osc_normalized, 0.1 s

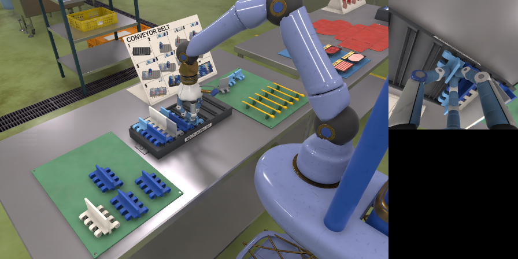R 524 97 68, -2 -3 -100, -2 100 -3, 9, tips 0 -17 145, 9 6 145, -8 6 146. Base. Camera -137 717 725, 56 -54 -62, -69 -72 0

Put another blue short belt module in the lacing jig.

[0.000, 0.000, 0.000, 0.000, 0.000, 0.000, 0.59, 0.000, 0.006, 0.002, 0.000, 0.000, 0.000, 0.000, 0.000, 0.000, 0.000, 0.000, 0.000]
